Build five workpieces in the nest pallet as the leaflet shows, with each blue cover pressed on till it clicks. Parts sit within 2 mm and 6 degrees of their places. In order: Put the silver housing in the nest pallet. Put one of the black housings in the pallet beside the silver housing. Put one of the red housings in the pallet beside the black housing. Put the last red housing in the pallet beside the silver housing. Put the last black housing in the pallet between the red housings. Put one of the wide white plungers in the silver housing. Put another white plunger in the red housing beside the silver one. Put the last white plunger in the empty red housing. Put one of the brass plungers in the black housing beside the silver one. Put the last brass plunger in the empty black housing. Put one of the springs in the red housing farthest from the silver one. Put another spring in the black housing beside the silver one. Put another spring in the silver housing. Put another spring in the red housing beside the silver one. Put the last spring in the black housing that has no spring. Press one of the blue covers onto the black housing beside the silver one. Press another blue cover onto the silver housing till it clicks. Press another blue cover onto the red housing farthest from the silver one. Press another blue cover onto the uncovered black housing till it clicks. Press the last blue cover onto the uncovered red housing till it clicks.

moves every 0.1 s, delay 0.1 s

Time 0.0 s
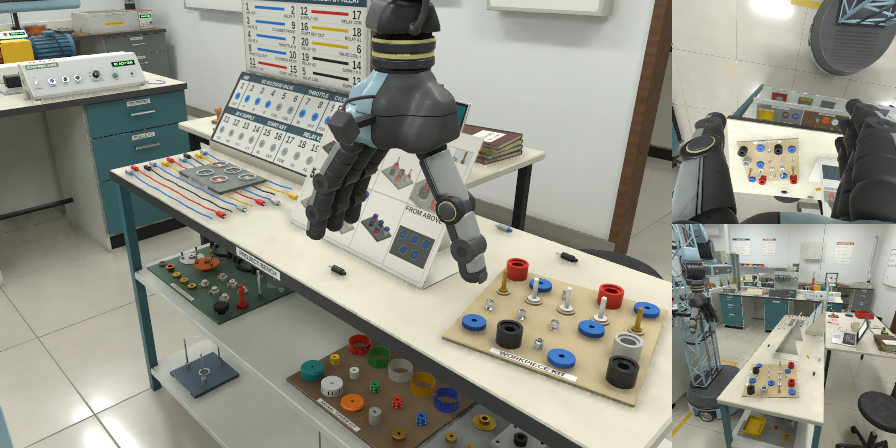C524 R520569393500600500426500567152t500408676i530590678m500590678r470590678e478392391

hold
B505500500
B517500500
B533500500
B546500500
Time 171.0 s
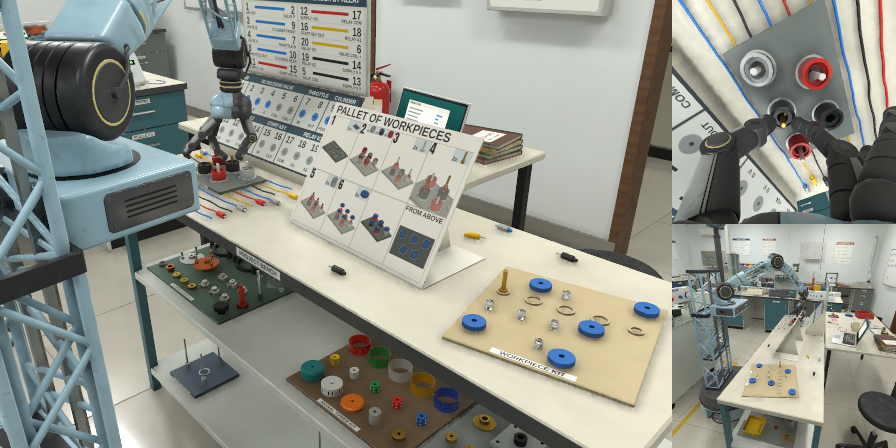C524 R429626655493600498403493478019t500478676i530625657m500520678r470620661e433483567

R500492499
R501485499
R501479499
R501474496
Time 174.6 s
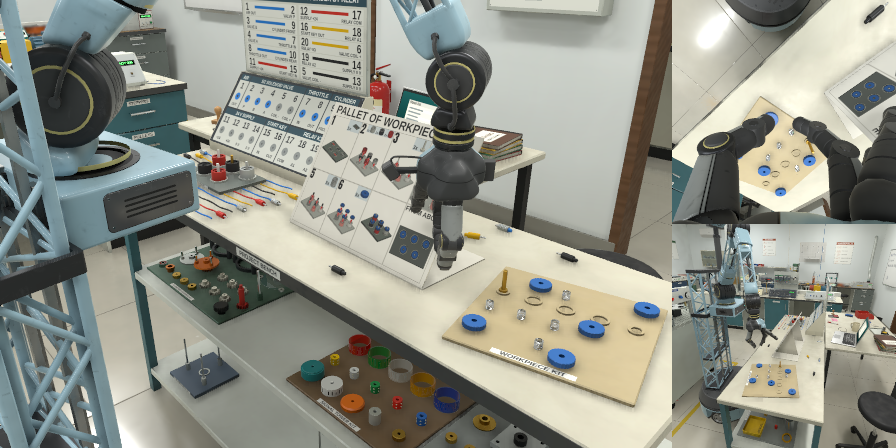C524 R550607461499600508506492600023t500475676i530625657m500522678r470625657e484442468

R563502519499523499500e527526527
R553504536499521499500e521525534
R541507542500518499500e516523535
R530513541500512499500
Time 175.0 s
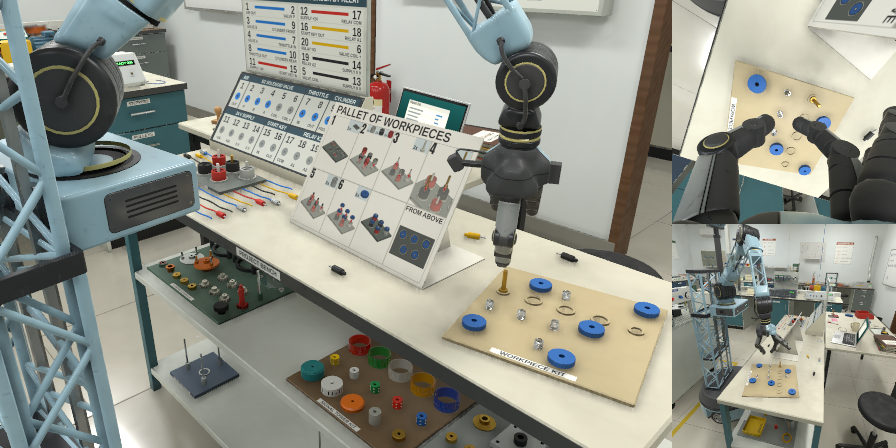C524 R574609468502600507539493592023t500475676i530624657m500522678r470625657e496453477

R521520535500507499500
R508527526
R497528517
R492524512
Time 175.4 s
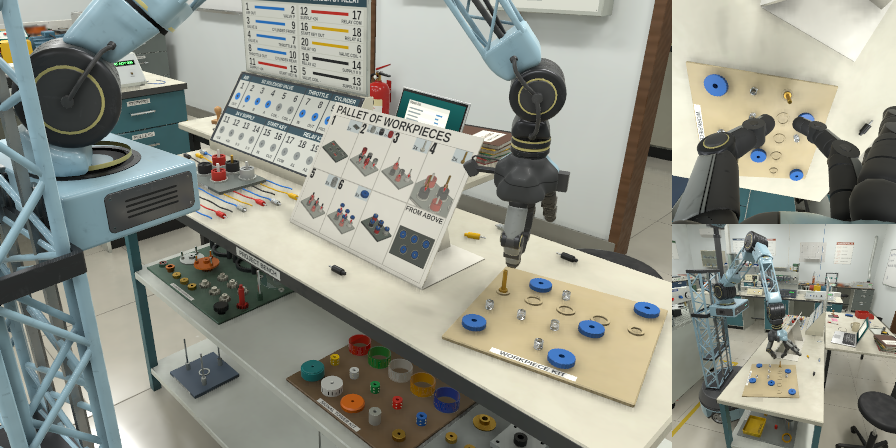C524 R581618480502600507548493588023t500475676i530625657m500522678r470625657e502462487

R493519508
R495513505500500499500
R498508503
R499504502
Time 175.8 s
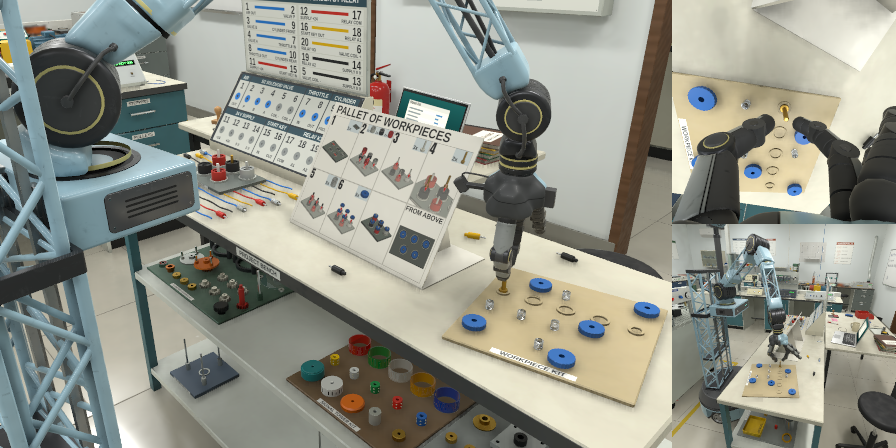C524 R579625483503600506547493588023t500475676i530624657m500522678r470625657e504466489

hold
hold
Rt500501500m500499500
R501501500t500502500
R501503501m500498500
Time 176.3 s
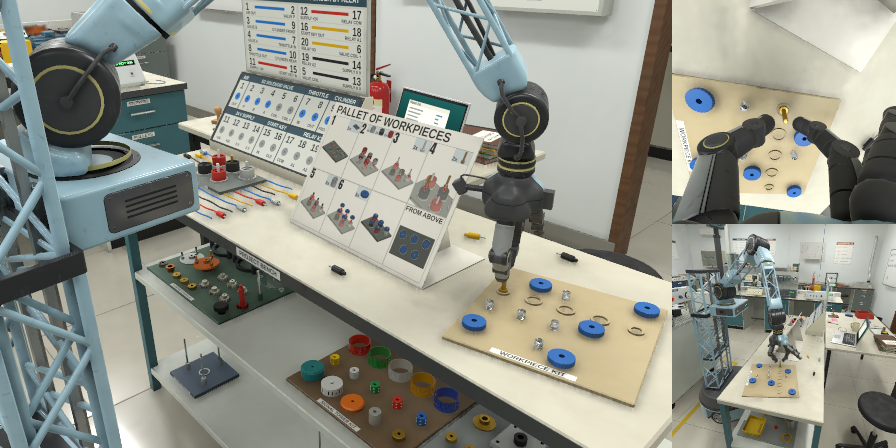C524 R579626484504600507547493588023t500475676i530625657m500522678r470625657e505466489

R501505502t500502499m500496498
R500506502t500505498i500494505m500492497r500496504
R500506501t500501500i500500499m500499500r500500499
R500504500i500501499r500501499
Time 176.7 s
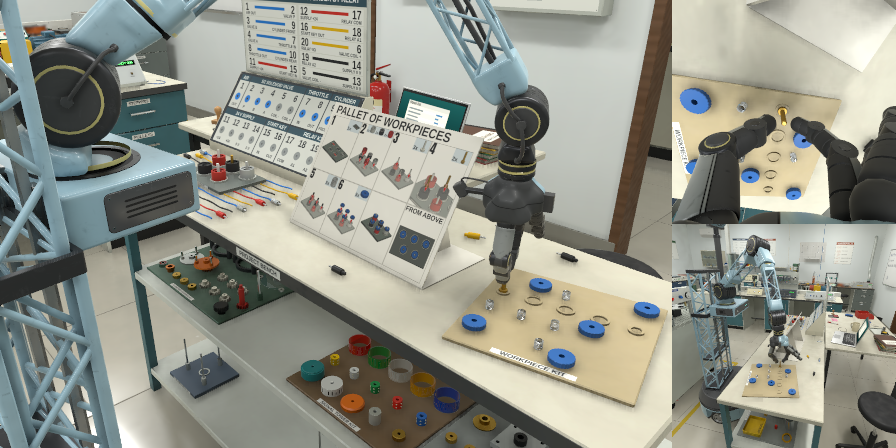C524 R579627484503600506547493588016t500478675i530624658m500518677r470624658e506467489

Rt500499501
hold
hold
Rt500503500m500497500
Rt500505500m500495500
